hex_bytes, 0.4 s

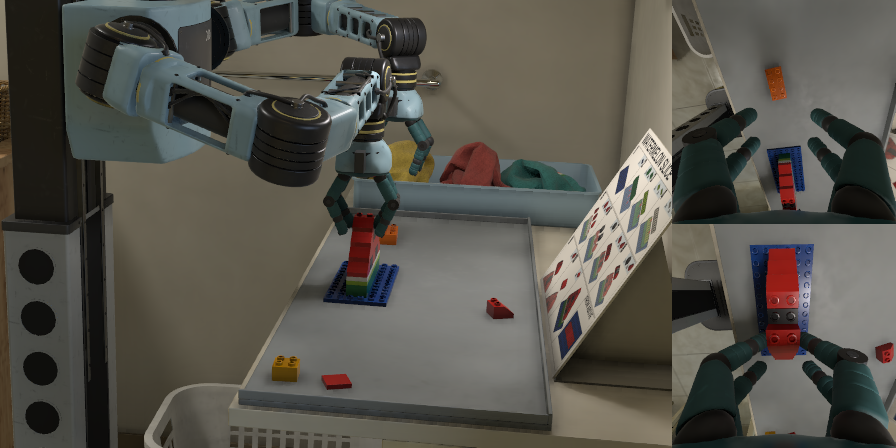R 53 441 1656, 2 100 2, 99 -1 -16, 24, tips 18 -21 130, 19 20 131, -19 29 131, -19 -28 131. L 117 404 1926, 0 100 0, 95 0 -30, 55, tips 19 35 131, 19 -36 131, -19 -35 131, -19 36 131. Base. Camera 559, 1 26 97, 100 -3 0

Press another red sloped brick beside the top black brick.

7F88047A4800800800C5C7FD694886800A2B94180081E8018007E1801800800800800800800815800800800800800800800800800800800800800800800
